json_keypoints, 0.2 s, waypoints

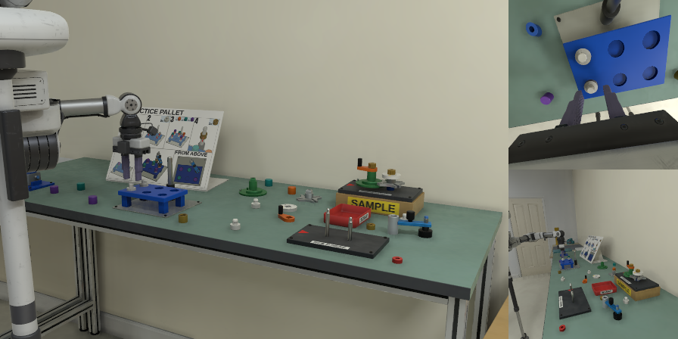R 662 206 101, 0 0 -100, 22 -97 0, 36. Base. Camera -367 -1213 500, 73 65 -21, 66 -75 1
{"arm": {"points": [661.7, 205.6, 221.4, 655.4, 233.0, 101.4, 667.8, 178.7, 101.3]}, "base": [0.0, 0.0, 0.000]}

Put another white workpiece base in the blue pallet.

{"arm": {"points": [664.7, 182.4, 227.4, 658.3, 209.9, 107.4, 670.8, 155.5, 107.3]}}
